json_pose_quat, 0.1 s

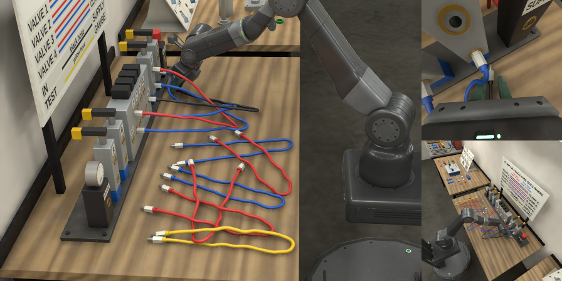R 707 -283 15, 45 -21 -87, -42 -91 0, 26. Base. Camera 302 1563 1025, 13 -83 -54, -99 -13 -5
{"arm": {"position": [0.707, -0.283, 0.015], "rotation": [0.056, 0.944, -0.207, 0.251], "gripper": 0.026}, "base": [0.000, 0.000, 0.000]}

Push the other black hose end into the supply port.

{"arm": {"position": [0.712, -0.286, 0.017], "rotation": [0.058, 0.942, -0.212, 0.255]}}
